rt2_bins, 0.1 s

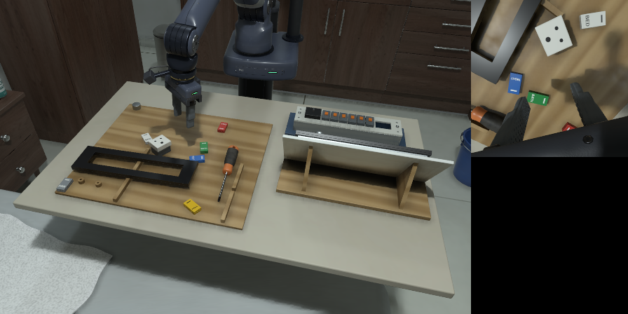R 633 -135 118, -1 -6 -100, -70 -71 5, 55. Base. Camera 1483 125 715, -76 -10 -64, -14 99 0

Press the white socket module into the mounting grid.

0 135 112 124 132 128 138 126 128 128 128
